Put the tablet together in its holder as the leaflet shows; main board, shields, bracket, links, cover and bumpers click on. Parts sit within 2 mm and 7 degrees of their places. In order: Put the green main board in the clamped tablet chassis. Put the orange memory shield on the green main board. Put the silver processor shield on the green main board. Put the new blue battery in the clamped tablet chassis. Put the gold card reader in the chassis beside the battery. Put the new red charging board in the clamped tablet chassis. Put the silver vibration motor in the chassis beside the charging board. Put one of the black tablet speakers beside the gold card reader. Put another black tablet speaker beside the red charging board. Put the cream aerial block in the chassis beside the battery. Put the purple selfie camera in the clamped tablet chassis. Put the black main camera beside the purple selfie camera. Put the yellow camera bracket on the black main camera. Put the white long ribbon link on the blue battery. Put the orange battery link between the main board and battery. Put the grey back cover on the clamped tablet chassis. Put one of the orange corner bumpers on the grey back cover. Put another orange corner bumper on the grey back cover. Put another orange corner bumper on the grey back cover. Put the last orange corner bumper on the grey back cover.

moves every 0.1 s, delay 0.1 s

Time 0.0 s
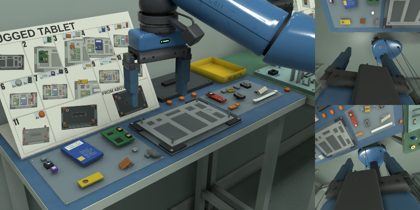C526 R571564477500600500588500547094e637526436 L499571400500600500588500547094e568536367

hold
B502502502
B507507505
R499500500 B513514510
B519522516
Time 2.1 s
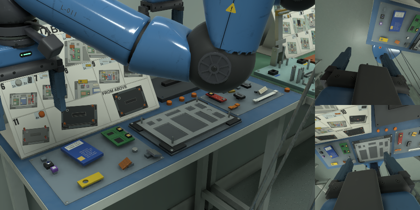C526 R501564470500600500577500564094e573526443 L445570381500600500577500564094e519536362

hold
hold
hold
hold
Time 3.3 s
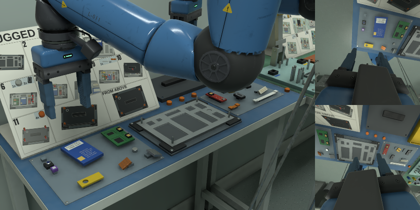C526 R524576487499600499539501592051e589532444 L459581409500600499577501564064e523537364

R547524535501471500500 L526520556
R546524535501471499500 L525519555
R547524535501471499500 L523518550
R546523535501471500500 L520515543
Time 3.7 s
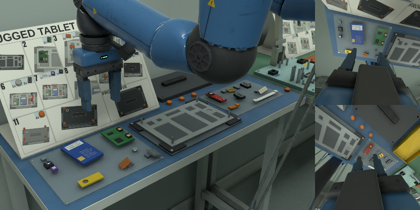C526 R544586503500600499495500600034e599534444 L470590432500600499577501564064e521536371

R541520531501475500500 L514509530
R533516525501480499500 L507504516
R521510516501486499500 L502501506
R510504508500493500500
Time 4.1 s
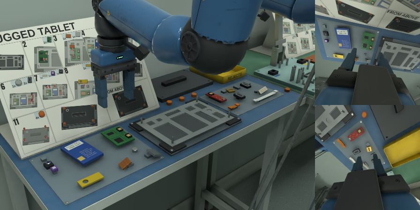C526 R559594513500600500465500594034e602535446 L474592441500600499577500564064e520535375

R503501502
hold
R500500500501500499500 L500500500
hold
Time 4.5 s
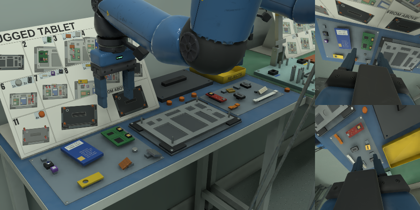C526 R560594514500600500463500593034e602535446 L474592440500600500577500564064e520535375

R500500500500500500500
L500500500
R500504500e500505500 L500505500e501505499
R500512500e500513500 L500512500e501513499
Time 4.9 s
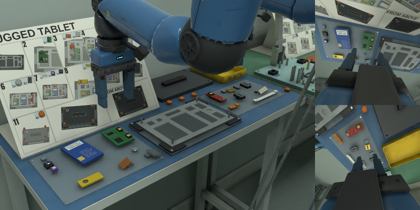C526 R560595514500600500463500593034e602535446 L474593441500600500577500564064e520536375

R500520500e500519500 L500519500e501519499
R500524500e500521500 L500524500e500521500
R500525500e500521500 L500526500e500521500
R500522500e500521500 L500522500e500521500
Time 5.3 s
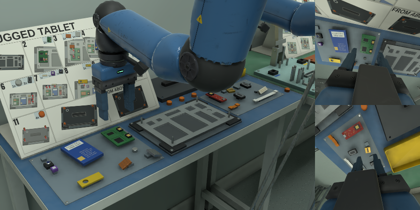C526 R560605514500600500463500593034e602544446 L474604441500600500577500564064e520545375

R500520500e500521500 L500520500e500521500
R500519500e500521500 L500519499e501521500
R500515500e500521500 L500515499e501521499
Re500513499 Le500513500
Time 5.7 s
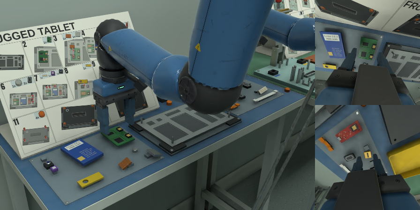C526 R560614514500600500463500593034e602553446 L474612440500600500577500564064e520554375

hold
hold
L501501500
hold
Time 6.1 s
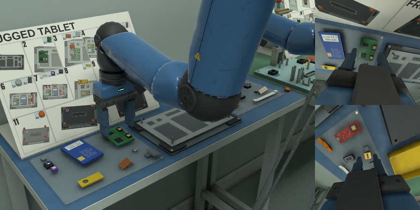C526 R560614514500600500463500593034e602554446 L474612440500600500577500564064e520555375

hold
L500502500
L499505499
L499507499
L500507500500501500500
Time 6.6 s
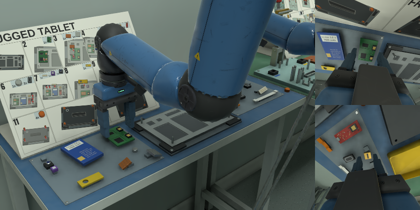C526 R560614514500600500463500593034e602554446 L474614440500600500577500564064e520555375

L500507500
L500505500
L500504500
hold
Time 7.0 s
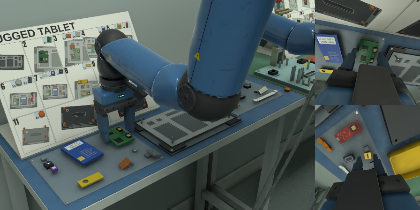C526 R560614514500600500463500593034e602554446 L474616441500600500578500563064e519555375

hold
L500500500500500501460
L500500499500500500460
L500500499500500500460
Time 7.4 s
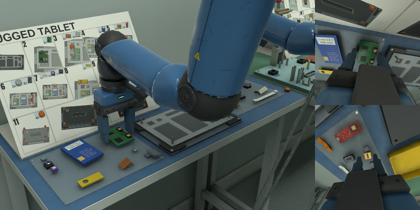C526 R560614514500600500463500593034e602554446 L474617440500600500578500563064e520555375

L500500500
L501500500500500500460
L500500500500500500490
L500500500500500500490
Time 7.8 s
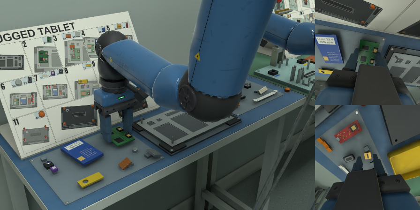C526 R560614514500600500463500593034e602554446 L474617440500600500578500563051e520555375

L500500500500500500490
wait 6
L500495500
L502489500
L513485502
L525484504
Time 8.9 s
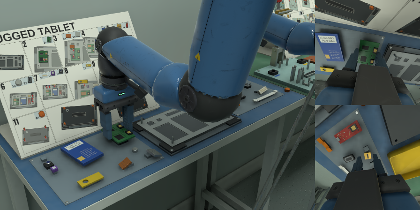C526 R560614514500600500463500593034e602554446 L476613441500600500578500563051e521555374

L537487506
L546493507
L549499507
L548504507
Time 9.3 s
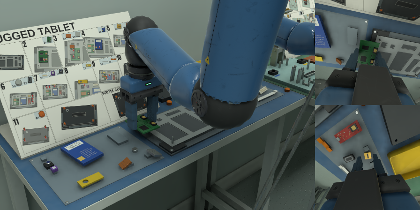C526 R560614514500600500463500593034e602554446 L495610443499600500578501563051e526556370

L539507506
L528509504
L515509502
L505507501
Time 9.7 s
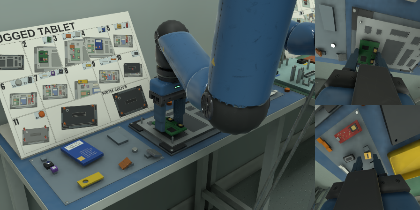C526 R560614514500600500463500593034e602554446 L508613445499600500578501563051e529557368

hold
hold
hold
L500501500
L499503500
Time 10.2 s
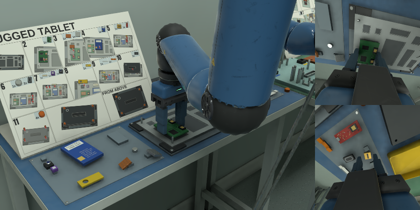C526 R560614514500600500463500593034e602554446 L508614445500600500578500563051e529557368

L499503500
L500503500
L500503500
L500504499
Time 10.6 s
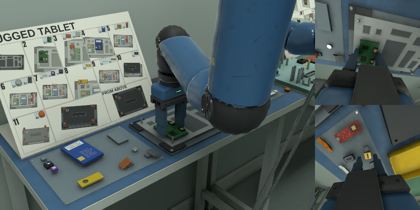C526 R560614514500600500463500593034e602554446 L508616445500600500578500563051e528557368

L500505500
L500507500
L500510500
L500511499
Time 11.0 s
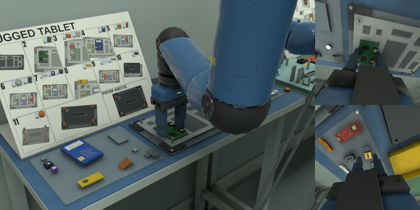C526 R560614514500600500463500593034e602554446 L508616445500600500578500563051e528557368

R499501501 L500511500
L500510500
L500507500
L500504500500500501510
L500503500500500501505
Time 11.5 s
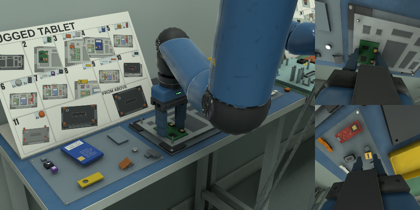C526 R560614514500600500463500593034e602554446 L508616445500600500578500563051e528557368

hold
hold
hold
hold
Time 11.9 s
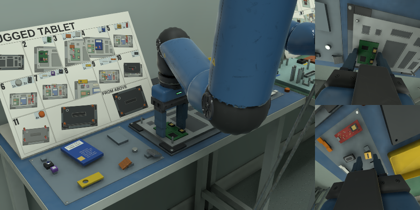C526 R560614514500600500463500593034e602554446 L508616446500600500578500563056e528557368

hold
L499501499
L499500499500500500494
hold
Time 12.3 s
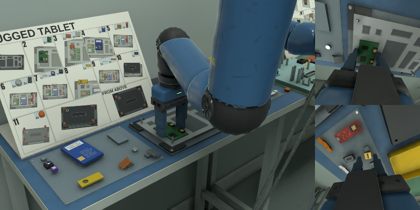C526 R560614514500600500463500593034e602554446 L508616445500600500578500563052e529557368

hold
hold
L500499500
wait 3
L500499500500500501508
hold
L500500500
hold
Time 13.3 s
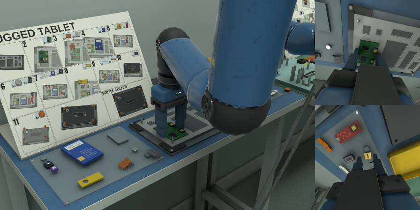C526 R560614514500600500463500593034e602554446 L508616445500600500578500563053e529557368

hold
hold
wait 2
L500496499
L500491498500499499472
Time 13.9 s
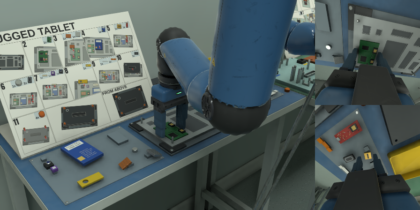C526 R560614514500600500463500593034e602554446 L508616445499600500578500563060e529557368

L496488494501493498500
L491487489502486497500
L483490479504475493500
L476494470505465489500
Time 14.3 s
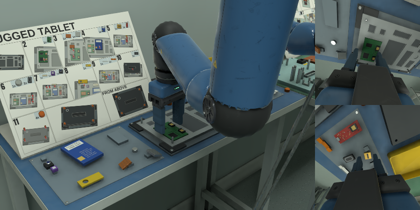C526 R560614514500600500463500593034e602554446 L505611442503600503567495575040e529557363

L473498465505460487500
L472499464504459485500
L472499464501459483500
L473500465499459482500
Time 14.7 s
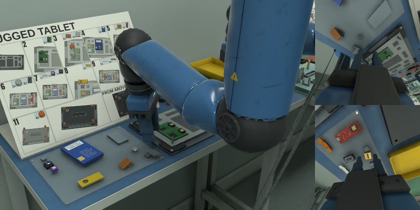C526 R560614514500600500463500593034e602554446 L493610426520597517509481598032e533557356

L473502466498461482500
L475503469497466483500
L482505478497476487500
L490508487498486492500
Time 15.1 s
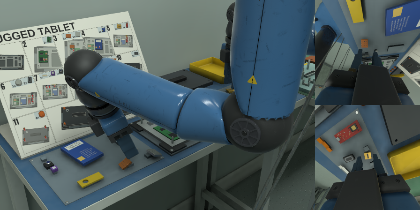C526 R560614514500600500463500593034e602554446 L481610412532590529452489587032e532557358

L496507494499494497500
L499505499
L500503500499500500500
hold
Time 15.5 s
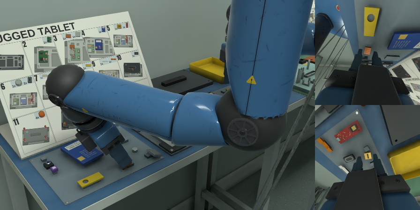C526 R560614514500600500463500593034e602554446 L480613410534589531444493582032e532557358

hold
L500502501500502500500
L501504502
L502505502500502500500
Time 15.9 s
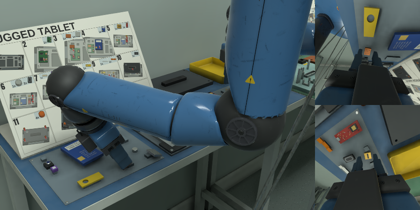C526 R560614514500600500463500593034e602554446 L480614410535589530445494583032e531557358

L503506502
L503505502
L502504501
L501503501
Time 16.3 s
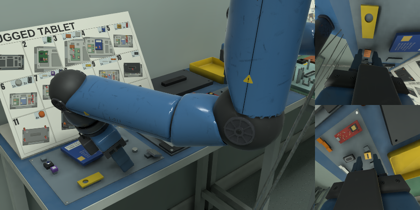C526 R560614514500600500463500593034e602554446 L481616411535589529446494584032e531557358

hold
hold
L500500500500500500468
hold
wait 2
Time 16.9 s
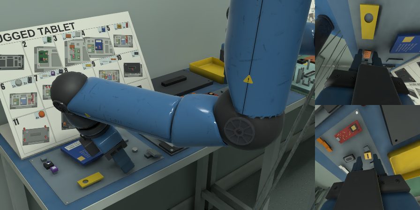C526 R560614514500600500463500593034e602554446 L481617411535589529446494584032e531557358

hold
hold
hold
hold
L501496500
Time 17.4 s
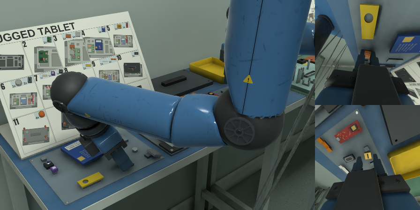C526 R560614514500600500463500593034e602554446 L481617411535589529446494584019e531557358

L501491501
L504486507498499502500
L509483515496499504500
L516485527493498507500
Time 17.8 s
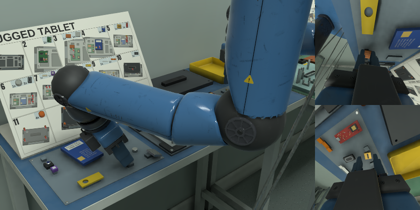C526 R560614514500600500463500593034e602554446 L482613414533590527446494584019e532557358

L522490537490496509500
L526495543489496511500
L526499544489496512500
L525502544490495512500
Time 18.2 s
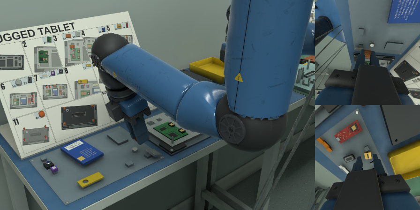C526 R560614514500600500463500593034e602554446 L492609430517598514442499582019e530557360

L524504542490495511500
L519505533492497508500
L513507521495498506500
L506507510
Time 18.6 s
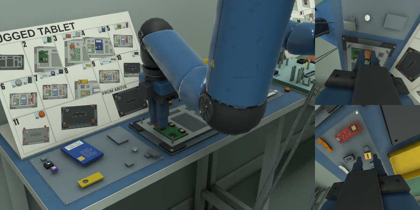C526 R560614514500600500463500593034e602554446 L502611446502600501438500578019e527556371

L501505503
hold
L500500499
hold
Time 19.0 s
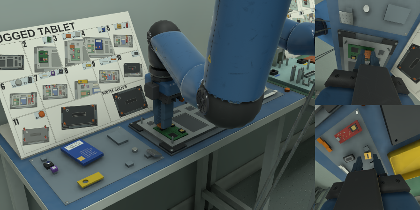C526 R560614514500600500463500593034e602554446 L503613448500600500437500578019e527556371

hold
L500501500
L500503500
L500504500
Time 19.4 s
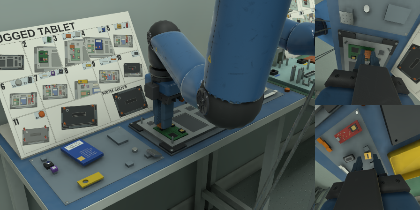C526 R560614514500600500463500593034e602554446 L503613448500600500437500578019e527556371

L500503500
L500503500
L501504500
L501505500
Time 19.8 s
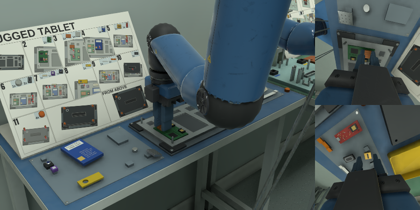C526 R560614514500600500463500593034e602554446 L503615448500600500437500578019e527556371

L500507500
L500509499
L500511500
hold
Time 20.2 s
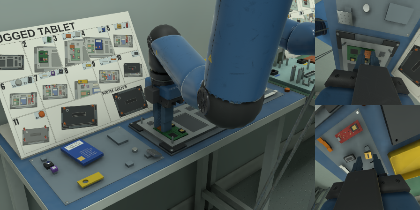C526 R560614514500600500463500593034e602554446 L503615448499600500437499578019e527556372

L501510500500500499509
L501506499
L501503499
L501501500
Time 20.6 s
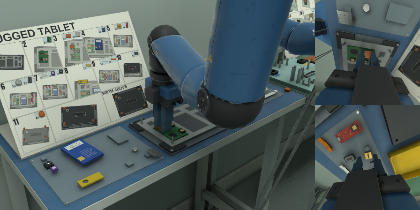C526 R560614514500600500463500593034e602555446 L503616448500600501437499578020e527556371

L500500500
L500499500500500500500
L500498500
hold
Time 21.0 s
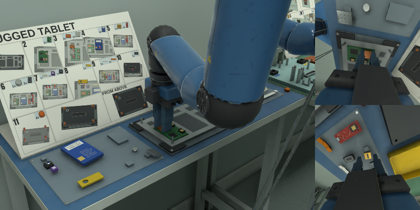C526 R560614514500600500463500593034e602554446 L503616448500600500437500578019e527556371

L501497500
hold
hold
L500498500500500500510
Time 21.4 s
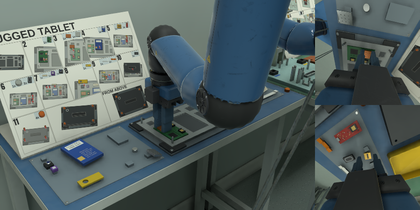C526 R560614514500600500463500593034e602554446 L503616448500600500437500578019e527556371

L500498500500500500508
hold
hold
hold
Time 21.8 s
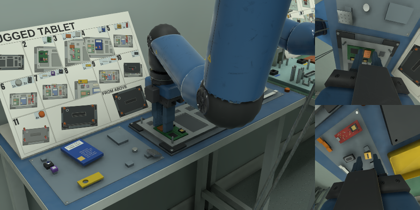C526 R560614514500600500463500593034e602554446 L503615448500600500437500578029e527556372

hold
hold
hold
L501496499
L500491498500500501514
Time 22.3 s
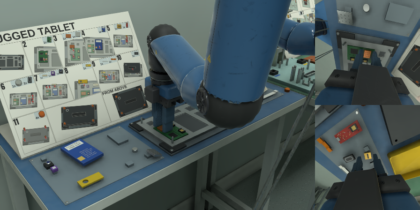C526 R560614514500600500463500593034e602554446 L503614448500600500437500578027e527556371

L498486491498499503500
L497485481494499506500
L496488472491499510500
L495493466489499513500
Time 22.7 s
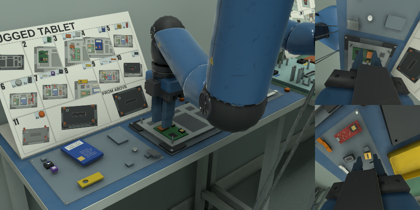C526 R560614514500600500463500593034e602554446 L501609440491599492436500577027e528557368

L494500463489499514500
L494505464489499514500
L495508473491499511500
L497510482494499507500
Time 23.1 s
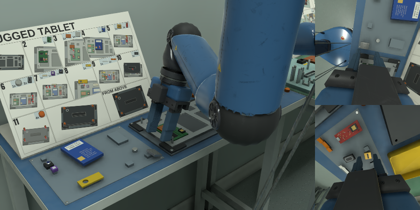C526 R560614514500600500463500593034e602554446 L499610425472593477435499576041e531557360

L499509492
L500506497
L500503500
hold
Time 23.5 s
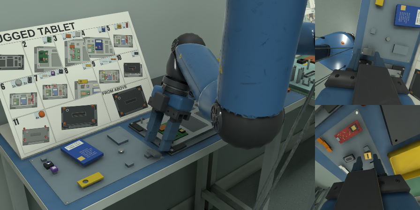C526 R560614514500600500463500593034e602554446 L498613423469592475435499576041e531557359

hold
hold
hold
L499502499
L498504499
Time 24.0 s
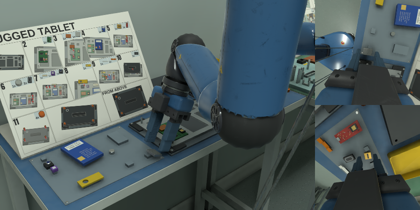C526 R560614514500600500463500593034e602554446 L498613423469592475435498576041e531557359

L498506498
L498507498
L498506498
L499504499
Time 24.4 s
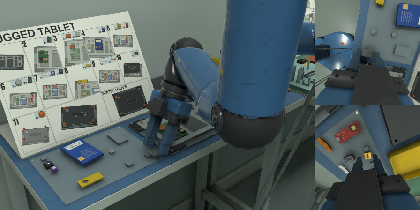C526 R560614514500600500463500593034e602554446 L497616423469592475435499576041e531557359

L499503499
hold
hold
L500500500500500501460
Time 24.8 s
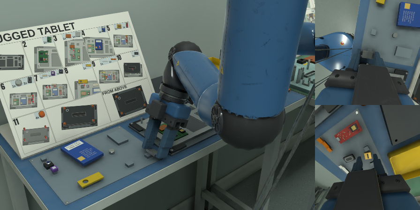C526 R560614514500600500463500593034e602554446 L497617422469592475435499576041e531557359

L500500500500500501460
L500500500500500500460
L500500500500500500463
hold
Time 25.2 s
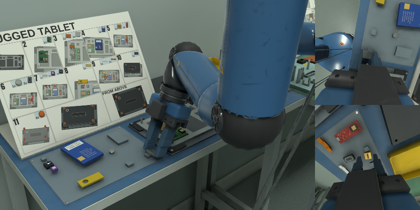C526 R560614514500600500463500593034e602554446 L497617422469592475435498576029e531557359

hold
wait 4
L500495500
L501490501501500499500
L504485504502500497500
